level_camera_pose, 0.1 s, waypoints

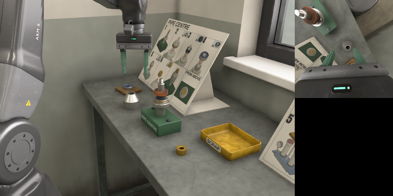R -40 276 890, 0 100 0, -100 0 5, 60. Base. Camera 425, 0 39 92, 100 0 0
R490569473500600500400500505060 B500500500

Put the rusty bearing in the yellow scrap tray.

R492562468500600500400500505060
